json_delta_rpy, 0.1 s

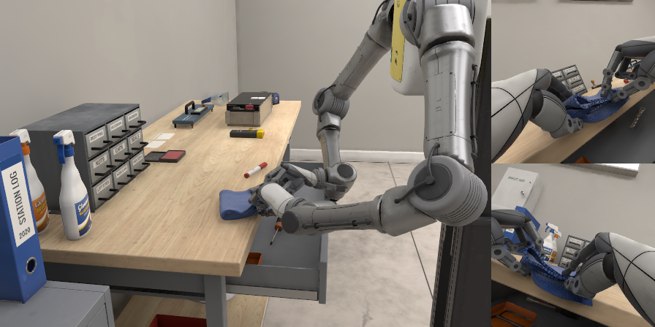R 456 51 177, 71 44 -54, 60 1 80, 0, tips 17 41 134, 28 56 136, 4 57 135, -11 46 60. L 467 141 174, 52 -55 -66, -62 29 -73, 14, tips 16 -35 134, 26 -66 136, 7 -65 136, -11 -44 69. Camera 282 1288 688, 18 -93 -32, -98 -18 -3

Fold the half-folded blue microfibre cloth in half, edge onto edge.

{"right": {"position": {"x": 0.2, "y": 2.0, "z": 1.2}, "grip": 0.16, "thumb": {"thumb_x": -3.0, "thumb_y": -25.9, "thumb_z": 4.0}, "index": {"index_x": 1.9, "index_y": 18.3, "index_z": 2.2}, "middle": {"middle_x": 0.6, "middle_y": 14.1, "middle_z": 2.0}, "ring": {"ring_x": 0.0, "ring_y": -1.0, "ring_z": 2.1}}, "left": {"grip": 0.69, "thumb": {"thumb_x": -2.1, "thumb_y": 18.5, "thumb_z": -1.8}, "index": {"index_x": -0.9, "index_y": -19.6, "index_z": -1.7}, "middle": {"middle_x": 0.0, "middle_y": -17.6, "middle_z": -0.7}, "ring": {"ring_x": 0.0, "ring_y": 0.0, "ring_z": 1.0}}}
